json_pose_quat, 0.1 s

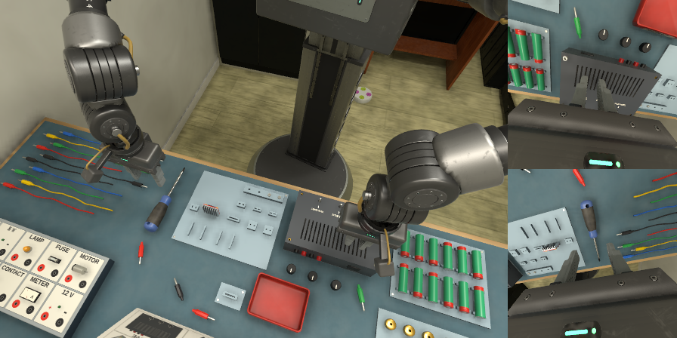R 614 -183 148, 0 0 -100, 20 -98 0, 52. L 505 282 108, 0 0 -100, 20 -98 0, 19. Base. Camera 777 200 719, -45 -28 -85, -50 86 -2
{"right": {"position": [0.614, -0.183, 0.148], "rotation": [0.001, -0.995, -0.102, -0.002], "gripper": 0.052}, "left": {"position": [0.505, 0.282, 0.108], "rotation": [0.001, 0.995, 0.100, -0.001], "gripper": 0.019}, "base": [0.000, 0.000, 0.000]}

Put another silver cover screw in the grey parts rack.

{"right": {"rotation": [0.000, -0.995, -0.102, -0.002]}, "left": {"position": [0.511, 0.317, 0.110]}}
